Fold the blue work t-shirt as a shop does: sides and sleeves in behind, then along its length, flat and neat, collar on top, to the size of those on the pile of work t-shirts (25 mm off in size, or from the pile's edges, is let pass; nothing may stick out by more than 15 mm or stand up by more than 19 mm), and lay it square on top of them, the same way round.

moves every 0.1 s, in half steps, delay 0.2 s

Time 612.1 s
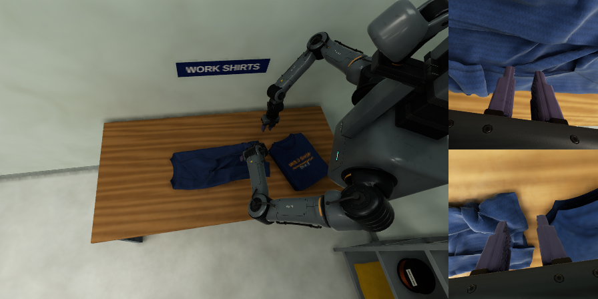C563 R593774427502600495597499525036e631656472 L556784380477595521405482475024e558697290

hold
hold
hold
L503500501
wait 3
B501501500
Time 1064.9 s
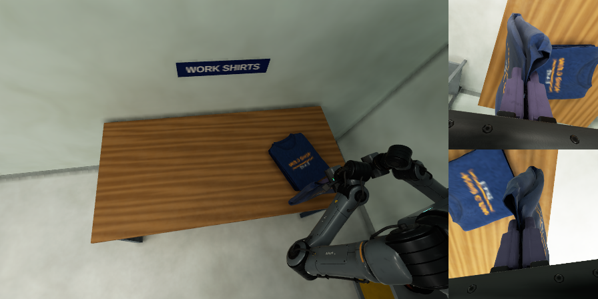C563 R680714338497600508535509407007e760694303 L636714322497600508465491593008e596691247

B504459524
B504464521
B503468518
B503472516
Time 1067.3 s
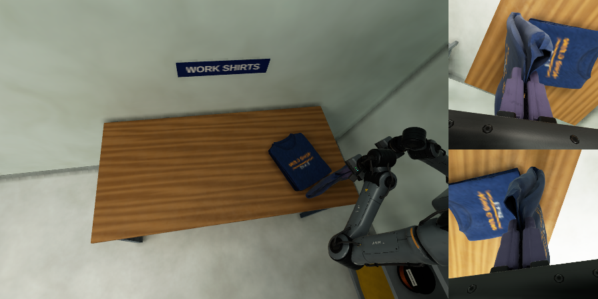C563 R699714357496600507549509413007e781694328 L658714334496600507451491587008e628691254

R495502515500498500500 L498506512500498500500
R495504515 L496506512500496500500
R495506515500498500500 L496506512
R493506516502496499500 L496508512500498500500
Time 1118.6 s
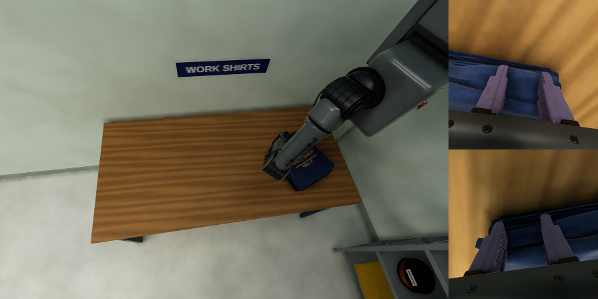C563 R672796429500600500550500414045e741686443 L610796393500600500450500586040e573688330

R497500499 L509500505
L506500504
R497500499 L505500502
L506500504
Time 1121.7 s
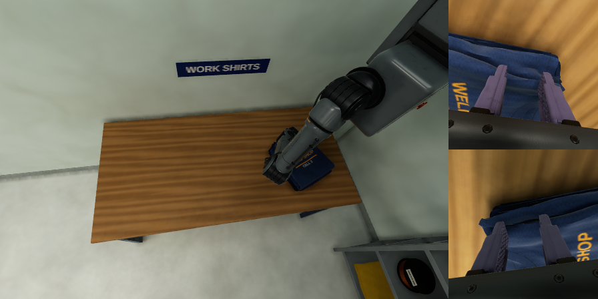C563 R672782425500600500550500413042e749682442 L613782391500600501450499586042e571684323

R519462483500500500511 L500462474500500500510
R519462483 L501462471
R520462481499500498507 L501462471500500500506
R522460480 L502462469
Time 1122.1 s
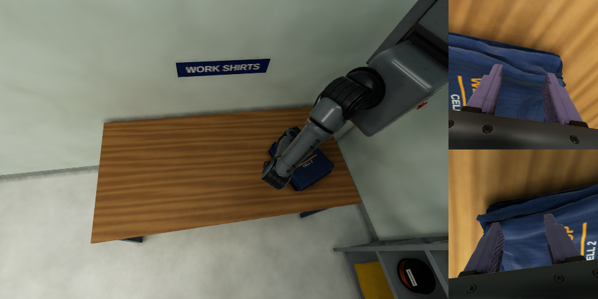C563 R676773422500600500550500413053e754678442 L614773386500600501450499586052e568680317

R522460480500500500506 L500460470498500501507
R525462481 L502460469
R524462479500500500505 L502462469500500500505
R520460479 L502462469
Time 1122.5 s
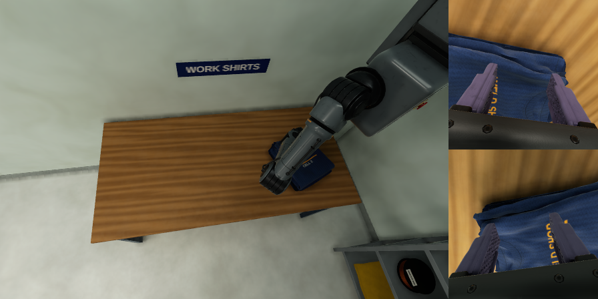C563 R681764418500600500550500413066e760674442 L614764379500600500450500586065e565675311

R520460481500500500505 L503460471500500500505
R520462481 L504460472
R518462482500500500505 L505462474500500500505
R517462482 L505462474
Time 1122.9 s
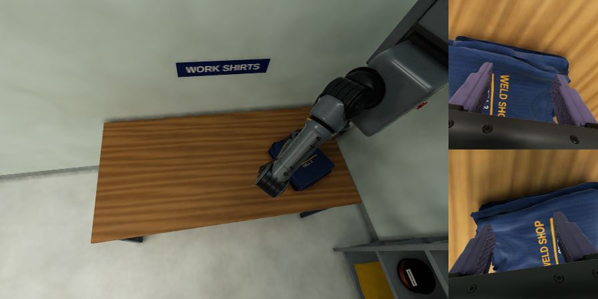C563 R686755413500600500549500413076e764669446 L615755373500600500450499586075e559668308

R515464483500500500504 L505464476500500500504
R515466483 L509466479
R515468483500500500504 L507466480500500500503
R515470483 L509468479
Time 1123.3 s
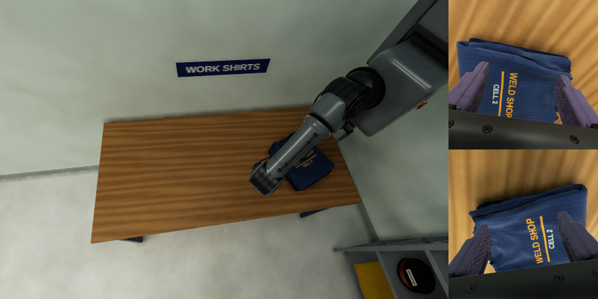C563 R689747409500600500550500413085e764665453 L616747367500600501450499587084e550663311

R513470484500500500503 L509470479500500500504
R514472486 L508472482
R512476487 L508474482
R510478487 L508478484
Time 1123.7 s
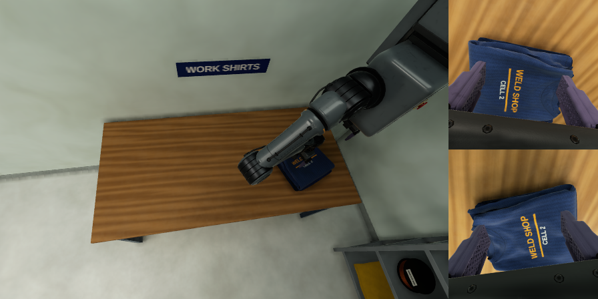C563 R692740406499600500549500413092e759663462 L617740363500600501450499586091e541660321

R510482487 L505482487
R506490493 L504490490
hold
hold
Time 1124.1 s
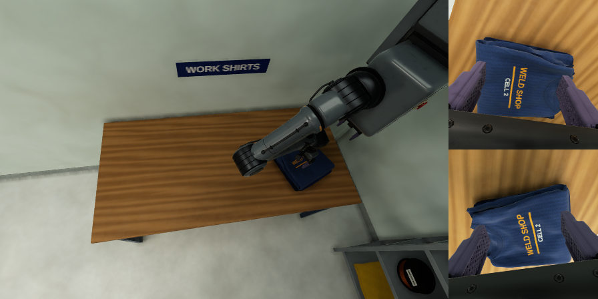C563 R694735404499600500549500413092e758662464 L619735360500600501450499586091e539660324

hold
R498508496499500503500 L502508499501500497500e486498529
R502516495498500505500 L501516497502500495500e472494568
R500518500496500506500 L499518503504500494500e469494597
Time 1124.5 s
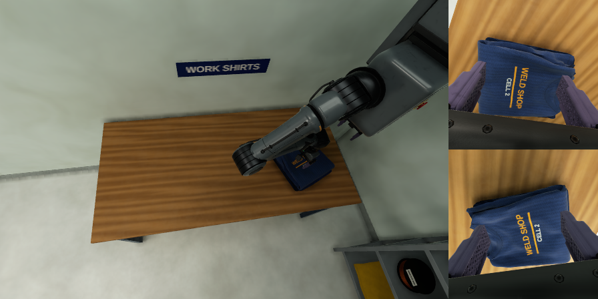C563 R694735404499600500549500413092e756663466 L619735360500600501450499586091e538660327

R504516498495500504500e412500564 L498516496501500493500e471494618
R505514491495500504500e380498571 L503514492501500493500e478488636
R507514501499498503500e370486568 L493514492e487480633
R513512510e430480540 L488510492e495482578
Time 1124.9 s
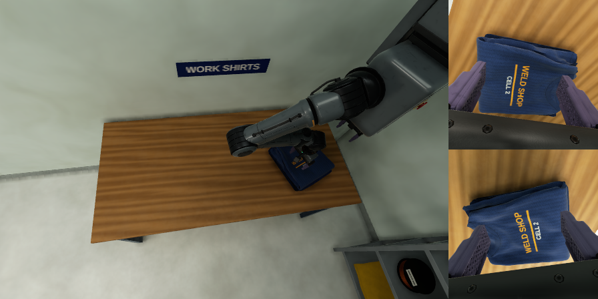C563 R694739403495600497549500413092e734663481 L620739360505600503450500586091e531658353

Re498484512 L493504494e498492520
Re528490499
Re525492498
Re525490498
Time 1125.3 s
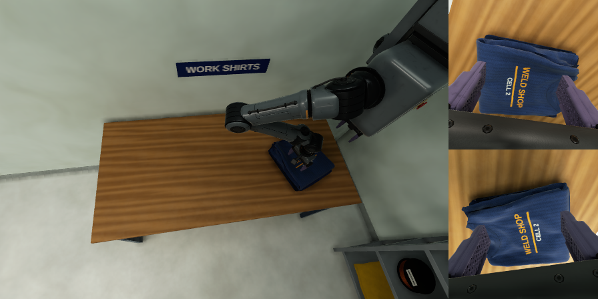C563 R696741403495600497550500413092e726660486 L618740359506600503450500586091e530656364

Re533490495
R500500500e538490493
Re546492490
R498502496498500501496e556494484 L502502499500500500496e501500487
R497506493496500502500e582502462 L507508495499500498500e499498460
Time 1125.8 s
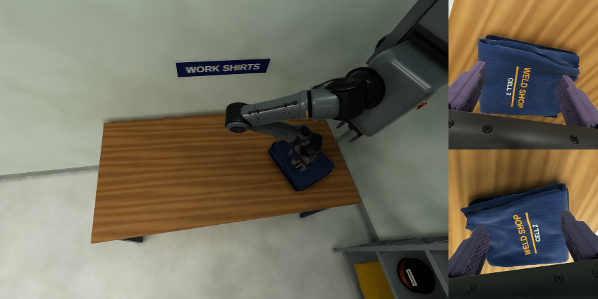C563 R695740403495600497550500413092e726660486 L618740359506600503450500586091e530656364

R506512500500500504500e509492501 L504512494502500495500e494496455
R500516506499500509500e545510467 L493514499505500496506e495494441
R503518514501500508497e570510454 L489516505506500498497e499498440
R521526509499500509500e577498456 L498524496504500494500e499496451
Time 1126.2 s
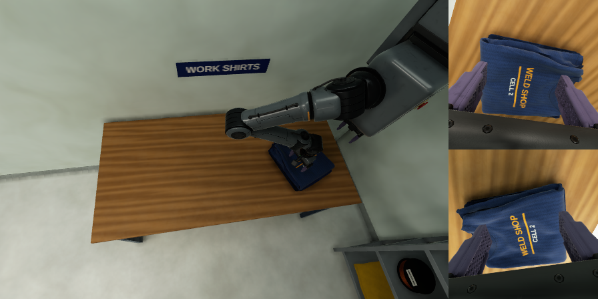C563 R695742402494600495550498414088e738660482 L618742357508600503450501586087e530655353

R507534508496500512497e550488475 L497530497507500491494e499494461
R500538504495500513500e542486481 L492536497508500488500e500494459
R511538495494500511497e539488480 L498538490508500488491e502492458
R512540497494500511500e533488480 L499540492508500488500e506494461
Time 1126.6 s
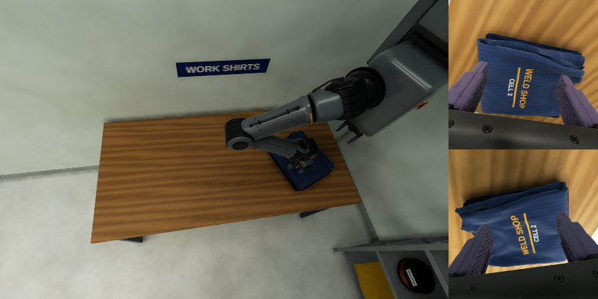C563 R697748403487599493550500413082e751659474 L617748357513599508450500586082e530655343

R507540497493500514497e528492480 L499540492505500487497e505496464
R507540495493500514500e525496481 L499540492505500487500e506500467
R507540497492500512496e520498481 L501540493507500486497e508502471
R507540497492500512500e518500482 L501540493507500486500e510504477
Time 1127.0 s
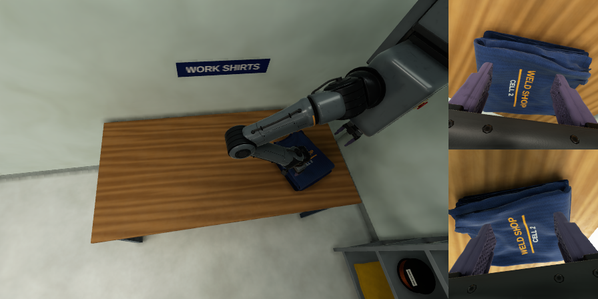C563 R699757402478597487550500414076e757657470 L617757355522597512450500586075e531654335

R507540495493500514497e514504481 L501540493507500486496e511508478
R504540494491500515500e507508484 L503540492509500485500e513510479
R504540494492500516496e498510490 L506540493509500485496e516512481
R504538494492500516500 L507538495509500485500
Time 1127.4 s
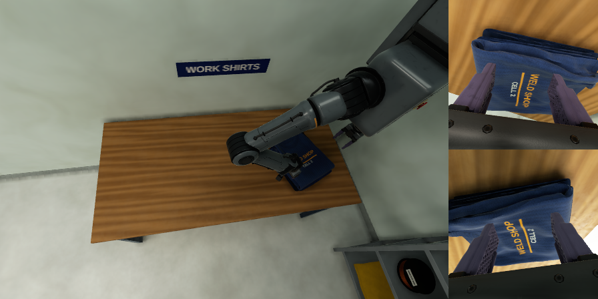C563 R700766401469593482550500414069e760658466 L618766354532593518450501586068e534656330

R504538494491500515497 L506538493508500484496
R504536494491498515500 L506536493508500484500
R501534493492498516497 L506534493509500485500
R501534493491500515500 L508534494509500485500
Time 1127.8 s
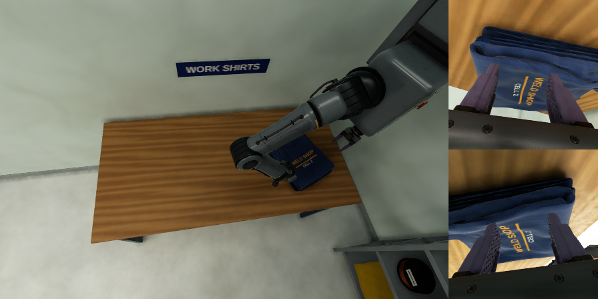C563 R701775400458587475550500414062e758662464 L619775352543587524450501587060e537660329

R501534493493500514500 L508534494509500485496
R502532495493500514500 L507532497507500486500
R503532492493500514497 L507532497505500487500
R501532493492500512500 L506532500508500488500
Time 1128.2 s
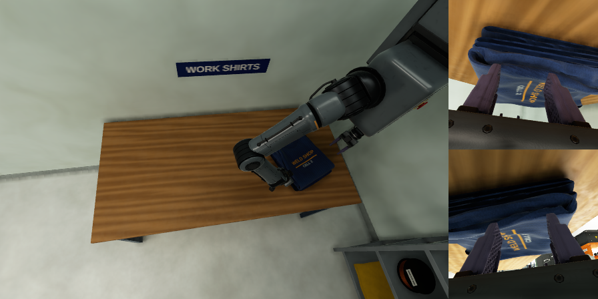C563 R701782398448580470551500414059e756667461 L621782351552580530450500587056e541665330

R500530494494500511500 L508530499506500489500
R500528494495500509500 L506530500505500491500
R498528494497500508500 L508528503506500493503
R493528494498500505500 L510528504
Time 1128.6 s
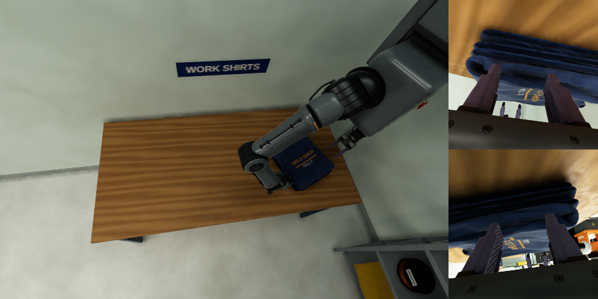C563 R702789397441573466551500414056e753673456 L622789351559573534450501587056e547671332

R490526491 L510526504
R491518495 L509516505
L503506501500500500496
L500502500
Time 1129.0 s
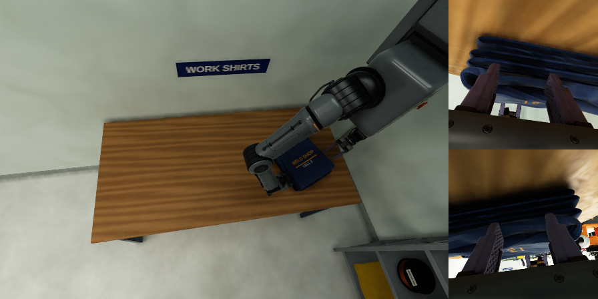C563 R700795395439571464551500414056e750677452 L624795352561571535450500587059e551676333

hold
hold
hold
hold
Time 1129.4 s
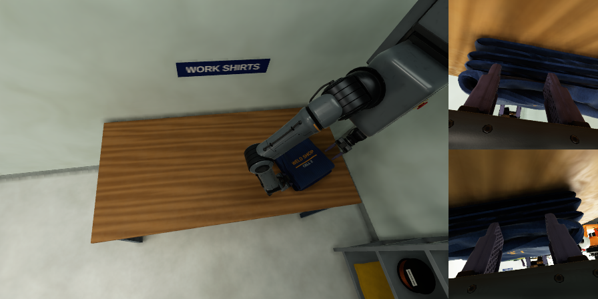C563 R700795395439571465551500414056e750677452 L625795352561571535450500587055e552676333

R497502499 L501500502
L503502501
R497504497 L503502503
R497504497 L505502502
R494504496 L503502503
R495504498500502500500 L505502502
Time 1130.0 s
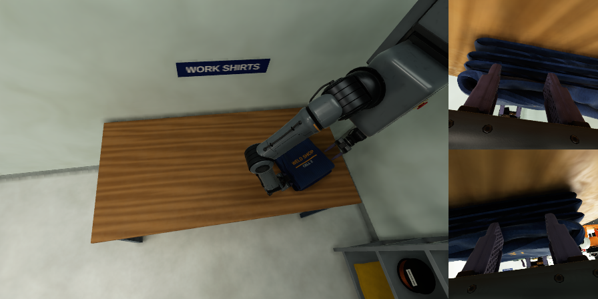C563 R699796395439571465551500414056e749678451 L625796352561571535450500587055e552676333

R494502496 L506502504
R494502496 L508500503
R492502497 L506500504
R492502497498500501500 L506500504
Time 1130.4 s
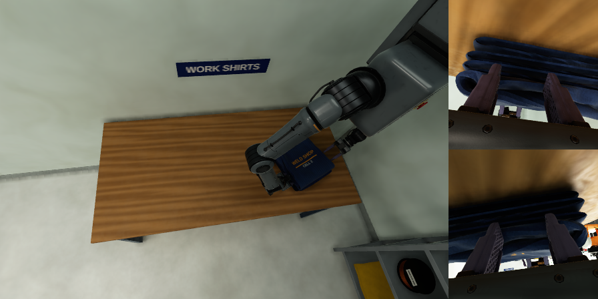C563 R698797394439571465550500413056e748679450 L627796353561571535450500587055e553677333

R492500497e491504504 L507500506
R492498497 L509500505
R491498495 L506500504
R491500495 L507500501
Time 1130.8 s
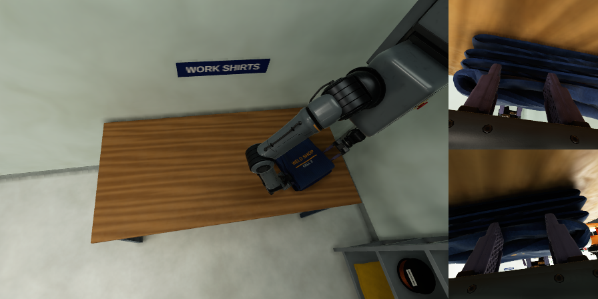C563 R696797393439571464550500413056e747679451 L628796354561571535450500587055e553678334

R491500495 L506500504
R492500497 L506500504
R492500497 L506500504
R492500497 L508500503
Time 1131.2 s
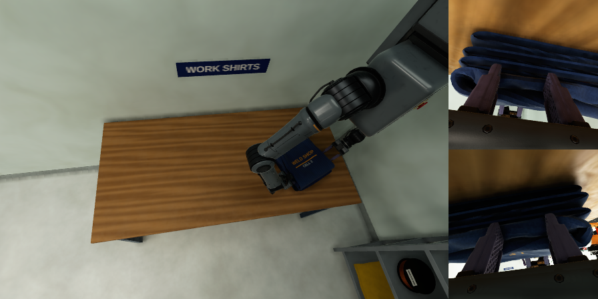C563 R694797392439571464550500413056e746680450 L629796355561571535450500587055e554678334

R492500497 L506500504
R492498497 L505500502
R494498496 L505500502
R494498496 L505500502
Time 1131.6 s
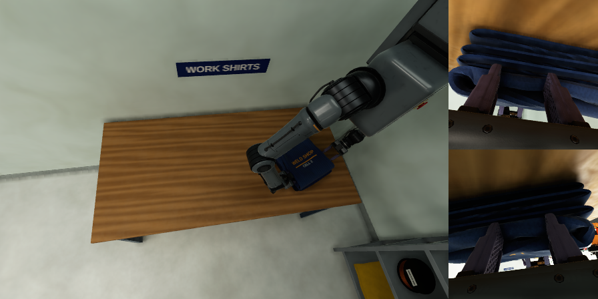C563 R693797391439571464550500413056e746680450 L631796356561571535450500587055e554679334

R494500496 L505500502e500504511
R495500498 L505500502e499502509
hold
hold
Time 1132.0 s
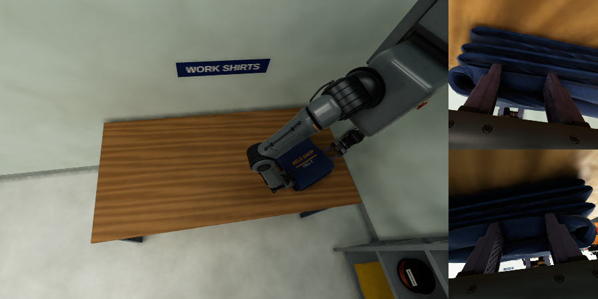C563 R691797391439571464550500413056e745681450 L632796356561571535450500587055e554679335

hold
hold
R503496501 L495496498
R508492503 L491492495
R510490504 L489490494
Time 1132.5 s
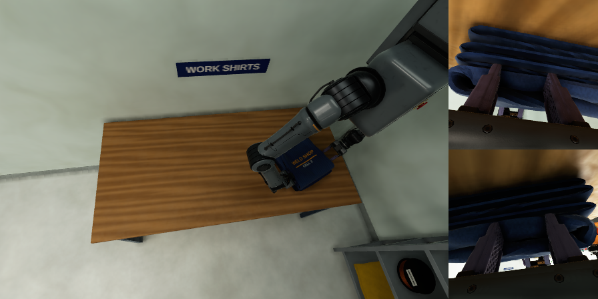C563 R692796391439571464550500413056e746680450 L632796356561571535450500587055e554679335

R512488508502500499500 L490488496
R514488507 L486488493
R516488508501500497500 L484488492498500501500
R518486508 L483488490
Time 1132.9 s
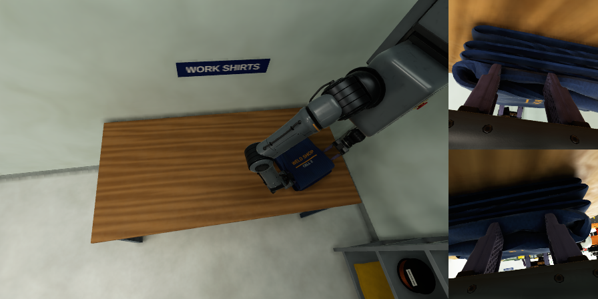C563 R694794392439571465550500413056e748678452 L629793355561571535450500587055e551676334

R515486511501500497500 L483488490499500503500
R514488507503500497500 L485490491498500505500
R509488505502500495503 L490490496498500505503
R505488502503500492500 L495490498496500506500
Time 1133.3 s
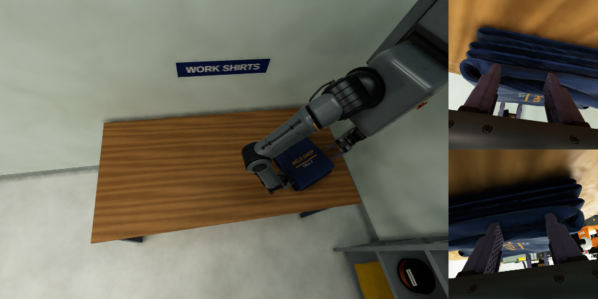C563 R698791394441573466550500413056e751675455 L625791352559573534450500587055e548673332

R503490503506500489496 L497490499493500509496
R503492501508500488500 L497490497492500512500
R503492501506500489492 L497490499494500511489
R502490499506500489500 L497490497494500511500
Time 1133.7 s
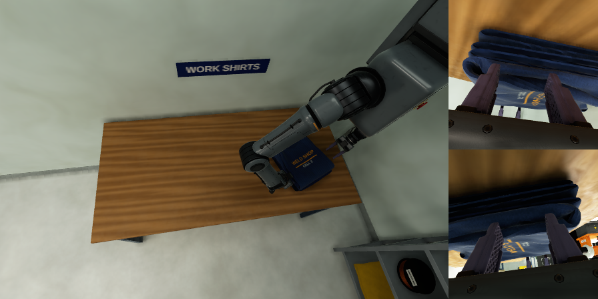C563 R699788395446579469550500413059e753672457 L624788352554578531450501587058e545670332

R501490502506500489490e497494510 L497492499494500511486
R501492502505500491500e496496510 L499494498496500510500
R501494502505500491500 L498494501495500509500
R502496499505500491500 L497494499495500509500
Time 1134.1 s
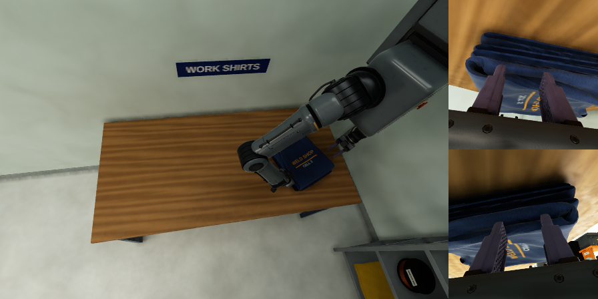C563 R699786395453584473550500413045e753671459 L624787352547584527450500586044e544669331

R498496501504500494500 L498496501496500506500
R500498500 L500498500
R502500499500500500503 L500498500500500500503
hold
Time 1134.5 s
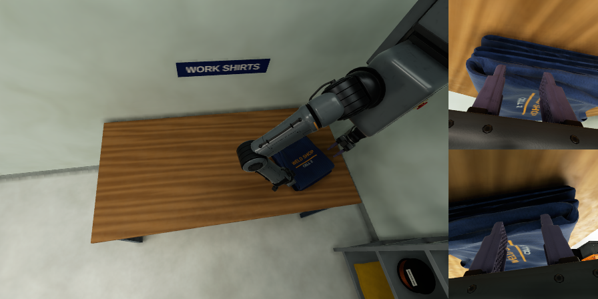C563 R699786395457587475550500413045e753671459 L624786352544586525450501587044e543668331

R500500500
hold
R500500500500500500503 L500500500500500500495
R500500500500500500503
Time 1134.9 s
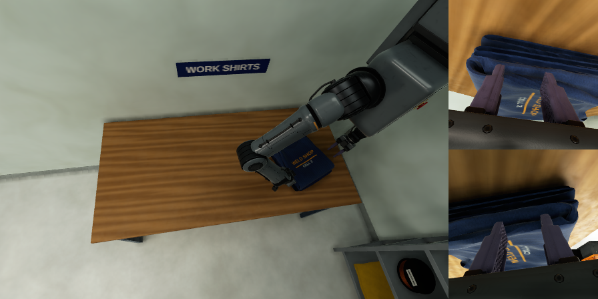C563 R699786395457587475550500413045e753671459 L624786351544586525450501587047e543668331

R500500500500500500497
L500500500500500500505
hold
hold
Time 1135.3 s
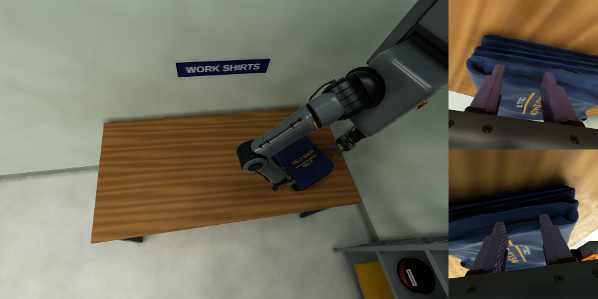C563 R699786395457587475550500413043e753671459 L624786351544586525450501587042e543668331

hold
R500496494502500495500 L506498498498500505500
R499492487504500490497 L511494495496500510497
R498490486506500489507 L516490496494500511507
R498490484508500488505 L516490496493500514500e505508507
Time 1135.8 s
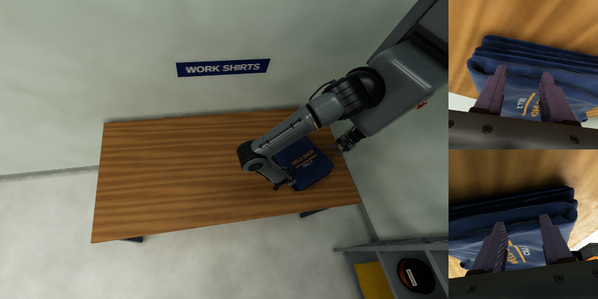C563 R699785394460589477550500413043e753671459 L625785351541588523450500587039e544669331

R498490484509500485500 L517490495491500515500
R499492481508500484500 L520492492492500516497
R496494480508500484500 L520494492492500516507
R496496480510500483505 L520496492490500517505
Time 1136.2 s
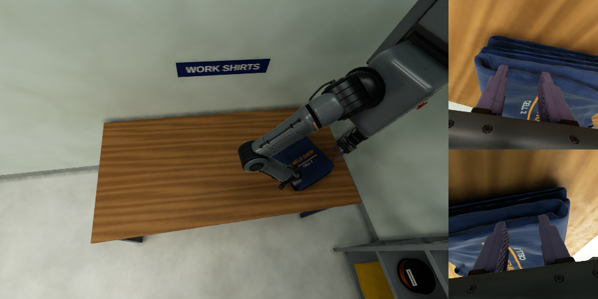C563 R699783390470594482550500414040e752673457 L628783350531594518450500587039e546671332

R496498480511502480500 L521498494491500519500
R498500479509502481500 L521500494491500519506
R498502479510500483500 L519502494491500519500
R498504484510500483500 L516504498490500517500
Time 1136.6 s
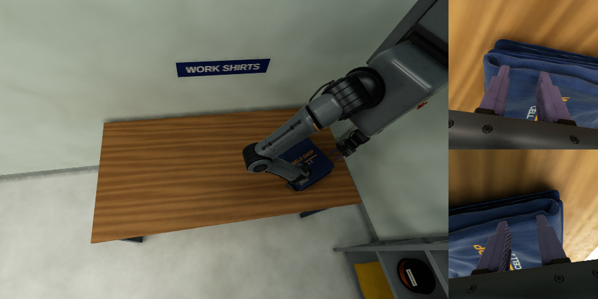C563 R698782385483598490550500413035e748678452 L633782348518598510450500587032e551676333

R497508486510500483500 L515508494490500517500
R497510486508500484497 L513510495492500516500
R497508488507500486507 L513508495493500514500
R496506491506500489500 L510506498494500511503
